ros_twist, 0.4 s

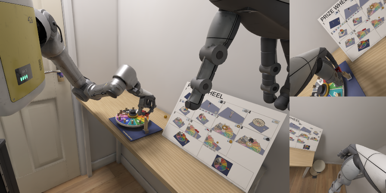R 514 -334 438, 0 0 -100, 100 0 0, 104, tips 9 -10 133, 25 112 135, 7 113 135, -11 113 131. L 507 226 115, 0 1 -100, -90 -43 -1, 6, tips 17 -36 122, 18 -67 123, 7 -48 68, -11 -47 60. Base. Camera 359 -525 519, 17 91 -38, 99 -16 5

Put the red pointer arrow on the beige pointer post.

right_twist: {linear: {x: 0.000, y: 0.000, z: 0.000}, angular: {x: 0.00, y: 0.00, z: 0.00}}
right_gripper: {position: 0.104}
right_thumb: {thumb_x: 0.000, thumb_y: 0.000, thumb_z: 0.000}
right_index: {index_x: 0.000, index_y: 0.000, index_z: 0.000}
right_middle: {middle_x: 0.000, middle_y: 0.000, middle_z: 0.000}
right_ring: {ring_x: 0.000, ring_y: 0.000, ring_z: 0.000}
left_twist: {linear: {x: 0.003, y: 0.000, z: -0.025}, angular: {x: -0.14, y: -0.62, z: -0.03}}
left_gripper: {position: 0.000}
left_thumb: {thumb_x: 0.003, thumb_y: -0.013, thumb_z: -0.003}
left_index: {index_x: 0.003, index_y: 0.015, index_z: -0.005}
left_middle: {middle_x: 0.000, middle_y: 0.000, middle_z: 0.000}
left_ring: {ring_x: 0.000, ring_y: 0.000, ring_z: 0.000}
cmd_vel: {linear: {x: 0.000, y: 0.000}, angular: {z: 0.000}}
